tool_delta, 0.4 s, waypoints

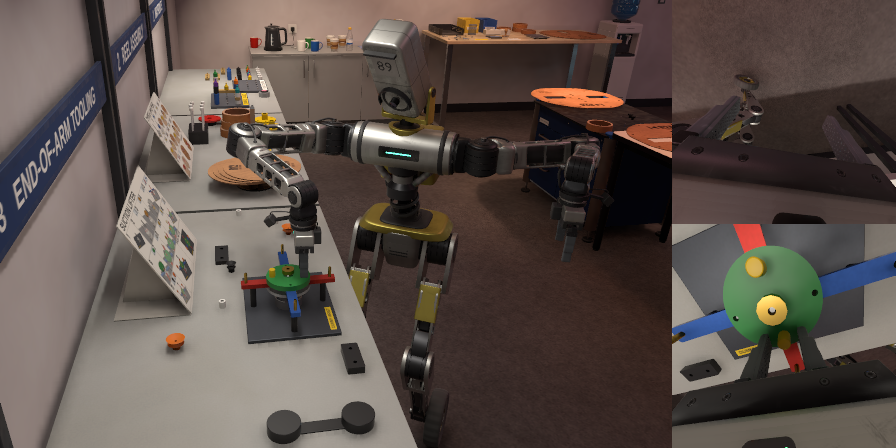R -67 765 1323, 1 100 0, -11 0 99, 36. L 599 690 1334, 0 100 0, -21 0 -98, 110. Base. Camera 877, 1 43 90, 100 -2 0

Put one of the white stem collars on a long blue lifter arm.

R510510476500501501500 L500501500500500501500 B499500500
